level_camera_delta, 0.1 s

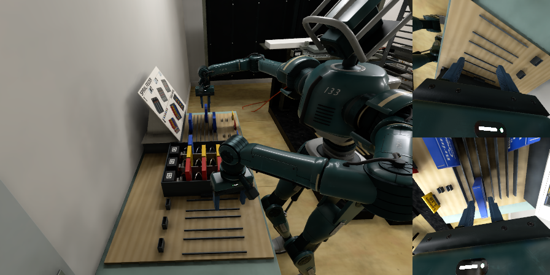R -31 566 1222, 1 100 0, -100 1 -1, 30. L 46 529 440, -4 100 5, -96 -3 -26, 72. Base. Camera 678, -3 55 84, 100 5 0

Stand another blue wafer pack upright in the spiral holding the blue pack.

R501519499500500500500 L500500500500500500499 B500500500
